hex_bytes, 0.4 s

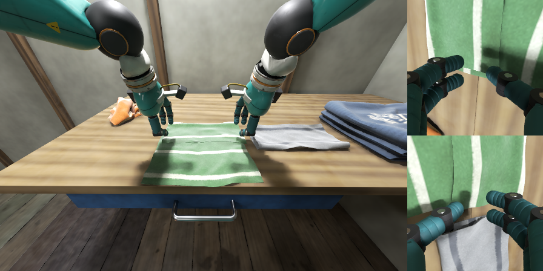R 112 187 352, -7 90 43, 0 -44 90, 25, tips 0 -22 145, 12 20 147, -12 20 146. L -112 188 353, 7 90 44, 1 44 -90, 24, tips 0 21 146, 12 -20 147, -12 -20 146. Base. Head 0 32. Camera 1065, 0 53 85, 100 0 0

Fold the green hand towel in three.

8265D86CB7B68DA804CD1800800800800800800800800800808A2C6CE8388D480CCEF800800800800800800800800800800800800800800
